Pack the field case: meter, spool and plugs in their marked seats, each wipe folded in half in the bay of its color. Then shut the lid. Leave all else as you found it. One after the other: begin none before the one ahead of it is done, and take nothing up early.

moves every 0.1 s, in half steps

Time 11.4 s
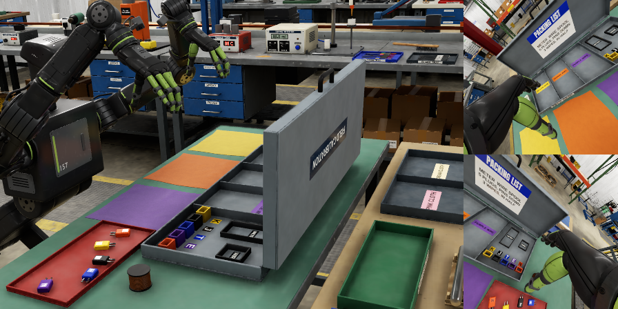C520 R453581565500600500590500456096t515488623i521606624m504606625r487607622l472604602e377585565 L476589683500600500410500544096t515512623i521394624m504394625r487393622l472396602e451597745

R497498500 L497498500
R497492500 L497492500
R497478500e501482502 L497478500e500482500
R497462500e500464500 L497462500e500464500
R497450500e501454502 L497450500e500454500
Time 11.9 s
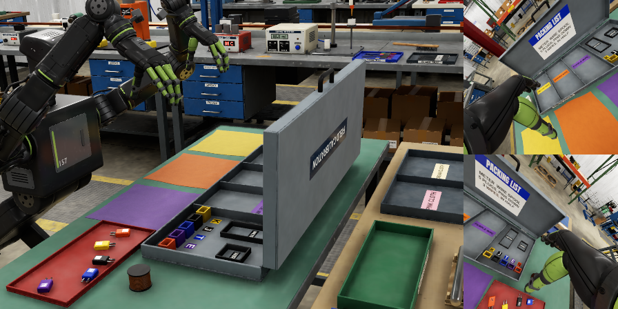C520 R453577565500600500590500456096t515488623i521606624m504606625r487607622l472604602e377581565 L476585683500600500410500544096t515512623i521394624m504394625r487393622l472396602e451593744

R497448500e501452504 L497448500e500454497
R498450501e501454504 L497450500e500454497
R498462501e499462496 L497460500e501460502
R497478500e497478490 L498478501e502476506
hold
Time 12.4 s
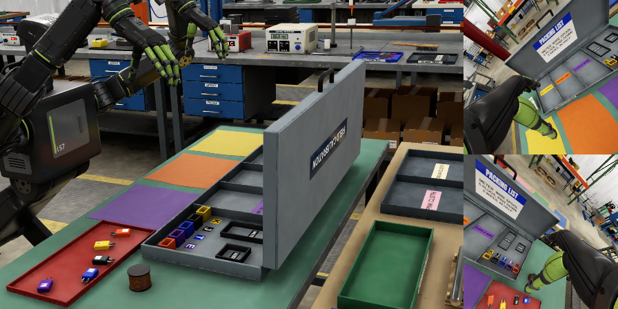C520 R453566565500600500590500456096t515488623i521606624m504606625r487607622l472604602e377570565 L476575683500600500410500544096t515512623i521394624m504394625r487393622l472396602e451582745

L497498500
hold
R496496501
hold
B504500500
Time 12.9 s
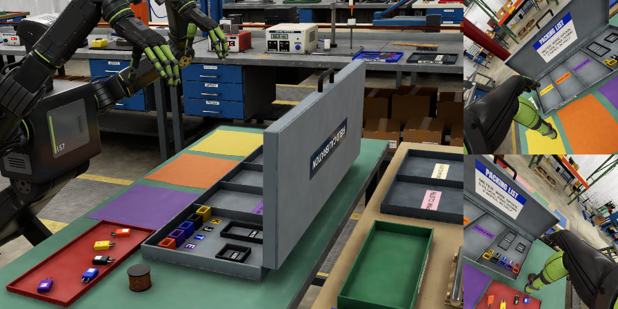C520 R453566565500600500590500456096t515488623i521606624m504606625r487607622l472604602e377570565 L476575683500600500410500544096t515512623i521394624m504394625r487393622l472396602e451582745

B516500500
B530500500
B540500500
B542500500
B538500501
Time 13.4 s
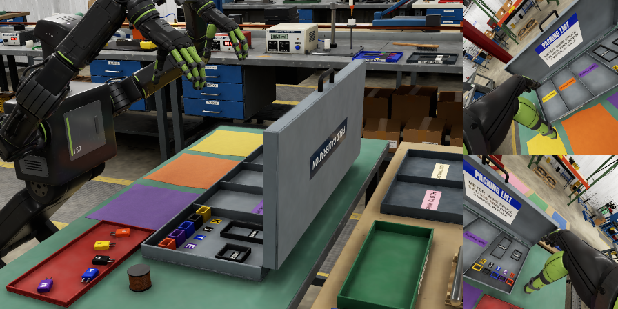C520 R470567557499600500590501456096t515488623i521606624m504606625r487607622l472604602e391570558 L493575675499600500410499544096t515512623i521394624m504394625r487393622l472396602e465582738

B528500501
B513500500
hold
hold
hold
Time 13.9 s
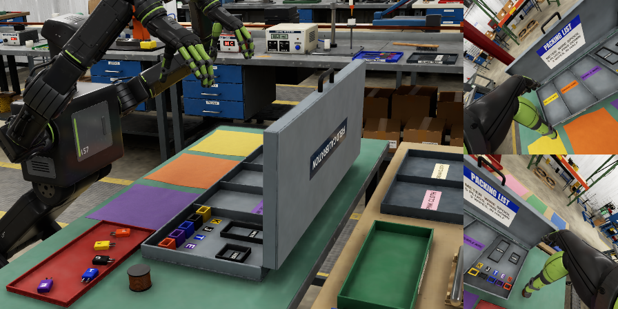C520 R472566555500600500590500456096t515488623i521606624m504606625r487607622l472604602e396570554 L495574674500600500410500544096t515512623i521394624m504394625r487393622l472396602e471582735

hold
hold
hold
hold
hold
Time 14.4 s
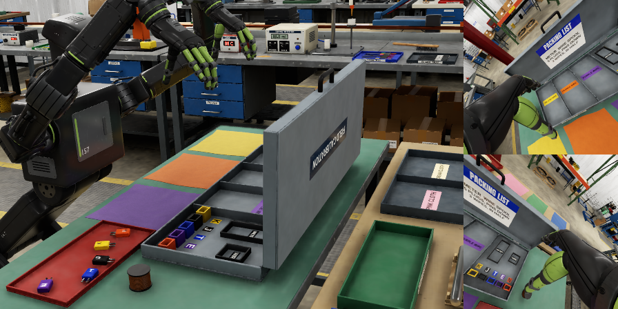C520 R473567555500600500590500456096t515488623i521606624m504606625r487607622l472604602e397570555 L497575673500600500410500544096t515512623i521394624m504394625r487393622l472396602e471582735

hold
L508512507500506497500e495508517
L520528515502514496500t500499500i500501500r500501500l500501500e489516537
L531542529503524495500t500494502i500503501m500502500e482526555
L538552539504530492500t501500500i500502501m500501500r500502500l500501501e482538561
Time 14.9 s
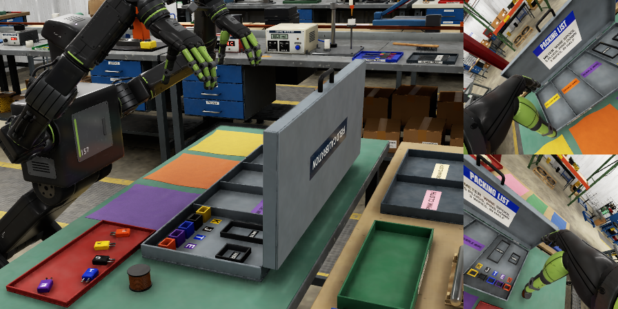C520 R473567555500600500590500456096t515488623i521606624m504606625r487607622l472604602e397570555 L502582678503600502417501556096t515509624i521396625m504395625r487394622l472397602e469585742

L542560540503532490500t500500501m500502500l500502501
L543560538503534490500t500501500m500502500r500502500l501503502
L541560536504534489500l500501501
L541558536504532489500t500499501i500501500m500502500r500502500
L543558538503532490500i500499500r500501500
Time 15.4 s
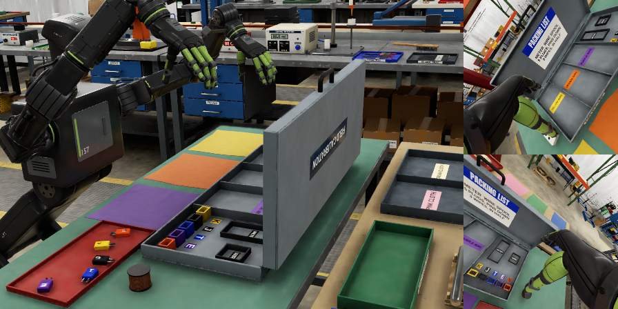C520 R473567555500600500590500456096t515488623i521606624m504606625r487607622l472604602e397570555 L513597687512599503436506576096t515510624i521399626m504397625r488397622l472398604e465598754

L544558539504534492500m500499500r500502500l500501500
L542558540505534491500t500494501i500498499m500501500r500501500
L542560540504532489500t500498500i500500499m500502500r500502500l500501500
L541560539504532489500t500495501i500499500m500502500r500501500
L541558539504532489500t499500500i500498499m500502500r500502500l500500501
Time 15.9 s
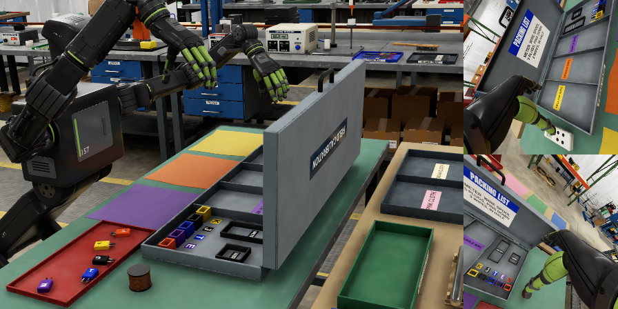C520 R473566555500600500590500456096t515488623i521606624m504606625r487607622l472604602e397570555 L527615699522598501465507594090t515505625i521402627m504399625r488399622l472400604e460607761

L541558539504534489500t500498501i500496499r500501500
L543560538505534491500t500493502i500501500m500503500r500502500l500501501
L543560538505532491500t500500499i500499499m500502500r500501500l500501500e507508492
L543560538504532489500i500501499m500502500r500502500l500502501
L543556538504534489500t500503499i500499499m500502500r500501500
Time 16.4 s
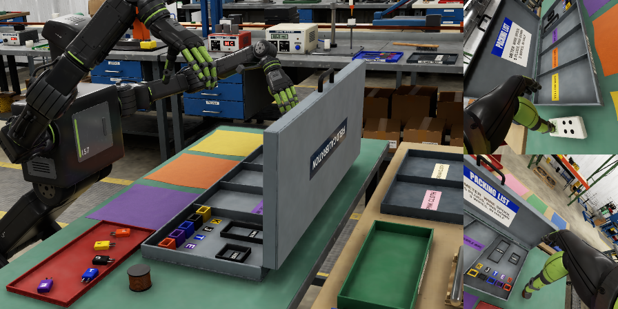C520 R473567555500600500590500456096t515488623i521606624m504606625r487607622l472604602e397570555 L540632709530595497496505600086t515503625i521402626m504402625r488401621l472403606e461610760

L541558536505534491500t500493501i500504500m500505500r500502500
L543558538505534491500t500498500i500501500m500501500l500499500
L541558539504532489500t500495500i500502500m500501500
L532548531504526492500t500504499i500499500m500499500
L522532521502518493500
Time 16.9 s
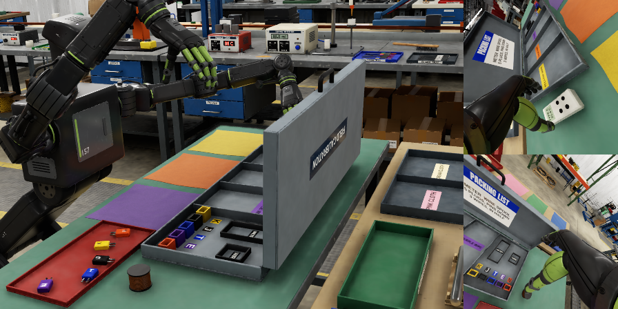C520 R473567555500600500590500456096t515488623i521606624m504606625r487607622l472604602e397570555 L550646718535593491522502598080t515499625i521404626m504404625r488403621l472403606e469613750

L510514510502510496500
L502502503
hold
hold
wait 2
L496494498
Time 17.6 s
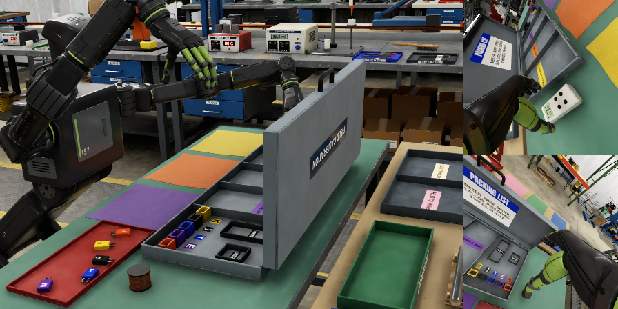C520 R473566555500600500590500456096t515488623i521606624m504606625r487607622l472604602e397570555 L552648719536593490526500597084t515503625i521403626m504404625r488403621l472402606e471614747

hold
L494494499
hold
hold
hold
L500504497t500498500m500501500r500501500l500501500
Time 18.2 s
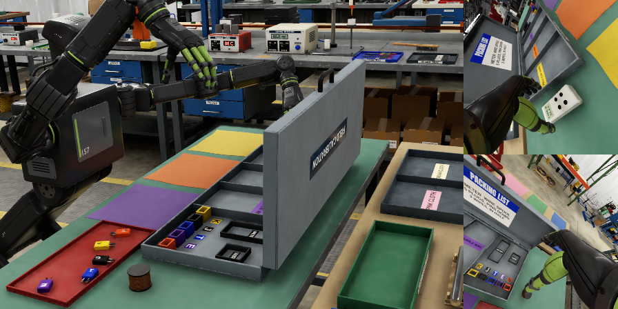C520 R473566555500600500590500456096t515488623i521606624m504606625r487607622l472604602e397570555 L551647719536593490526500597084t515503625i521403626m504404625r488403621l472402606e471613747

L502514496t500493501i500503500m500502500r500503500l500502501
L505522493t500498500i500501500m500501500
L508528494t500493500i500503500m500503500l500502501
L506530495t500501500i500499500m500501500r500501500
L503528498t500495500i500503500m500503500
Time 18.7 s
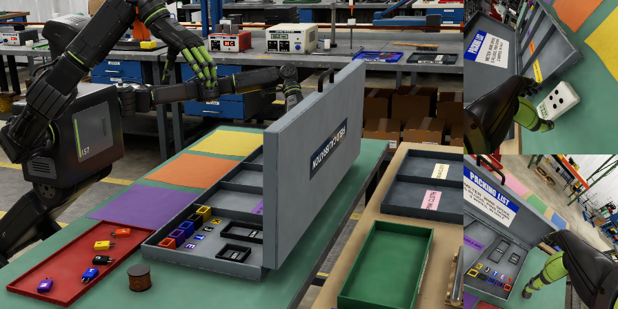C520 R473567555500600500590500456096t515488623i521606624m504606625r487607622l472604602e397570555 L554655718536593490526501597076t515497625i521405626m504407625r488406621l472405607e473616745

L500524497t500503499i500501499m499500500
L499522498m500499500
L498520497i500499500m500499500
L496520498t500502500
L497514500
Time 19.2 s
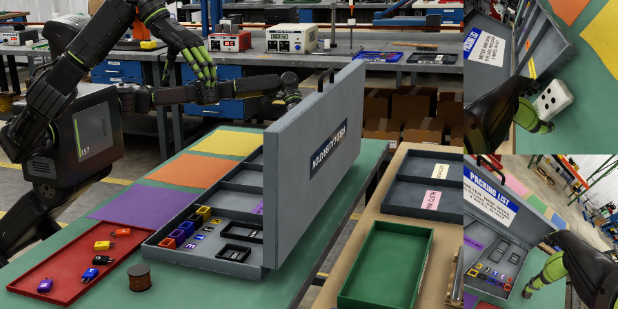C520 R473566555500600500590500456096t515488623i521606624m504606625r487607622l472604602e397570555 L554662718536593490526500597078t515500624i521406625m504407625r488406621l472405607e473619744

L497508500
L496504498
hold
L497496500
Lt500494500i500505500m500505500r500505500l500508502
Li500509500
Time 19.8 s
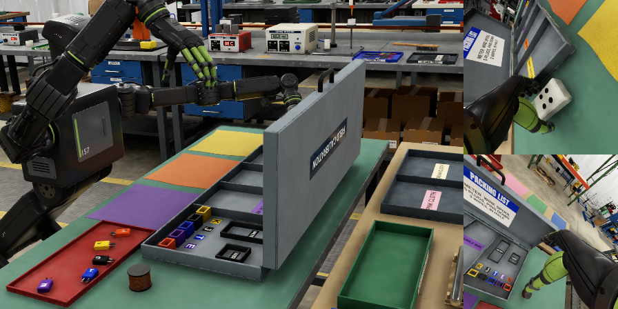C520 R473566555500600500590500456096t515488623i521606624m504606625r487607622l472604602e397570555 L554663718536593490526500597076t515499624i521407626m504407625r488407621l472407608e473620744

Li500504500m500505500r500505500
Lt500495500i500504500m500505500r500505500
Li500501500m500501500
Lt500488500i500506500m500503500r500503500
Lt500496500i500501500
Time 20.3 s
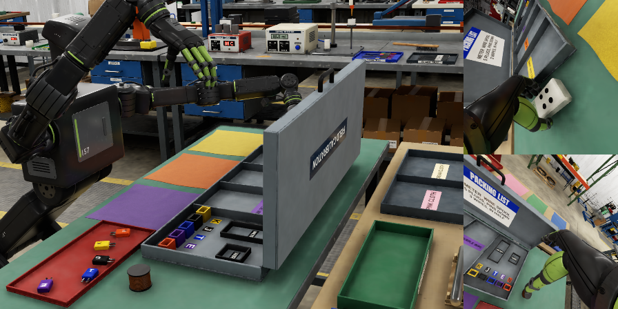C520 R473566555500600500590500456096t515488623i521606624m504606625r487607622l472604602e397570555 L554663718536593490526500597062t515491624i521414626m504413625r488414621l472413609e473620744

Lt500490500i500505500m500505500
Lt500502500i500505500m500505500r500505500l500505500
Lm500505500
Lt500496500i500502500m500501500r500507500l500506500
Lt501481497i500505499m500502499
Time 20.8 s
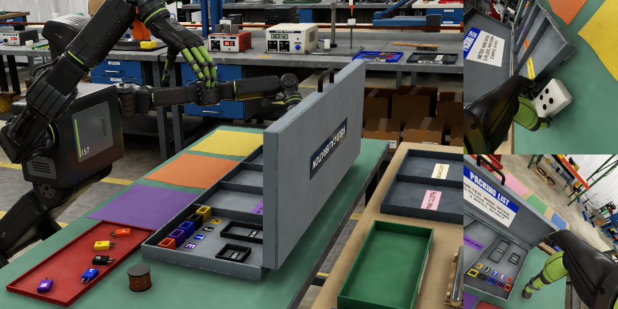C520 R473566555500600500590500456096t515488623i521606624m504606625r487607622l472604602e397570555 L554663717536593490526500597054t515488624i521419626m504419625r488420621l472419609e473620744

Lt502470494i500511498m500504499
Lt502468493i500514498m500506499r500504500
Lt502470493i500517498m500509499l500501500
Lr500505499l500502500
Lt501472493
Li500516498
L497494500t501470492i500517497m500509498
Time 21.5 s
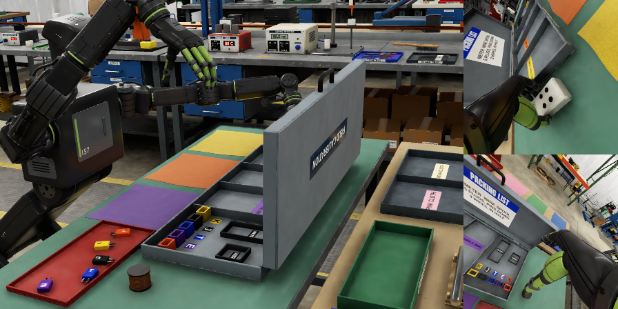C520 R473566555500600500590500456096t515488623i521606624m504606625r487607622l472604602e397570555 L554663718536593490526500597050t516484624i521419625m504418625r487422621l472422609e473620744

L497488500
L497480500
L496470498m500510498
L496458498e502478499
L496446498
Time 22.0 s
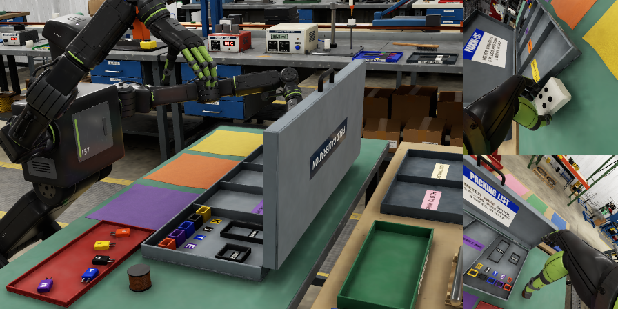C520 R473567555500600500590500456096t515488623i521606624m504606625r487607622l472604602e397570555 L554658718536593490526500597050t516483624i521418625m504418625r487422621l472422609e473617744

L496440498
L495440494
L493444485
L489450476
L483460460
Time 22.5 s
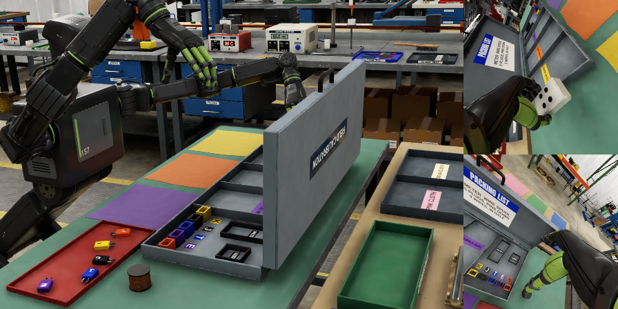C520 R473566555500600500590500456096t515488623i521606624m504606625r487607622l472604602e397570555 L553642714536593490526500597050t516483624i521418625m504418625r487422621l472422609e473611744

L478468446500502500500
L472480430500504500500
L469488420e495502509
L466494412500502500500
L465496408499504498500t500471493i499518498r501503500
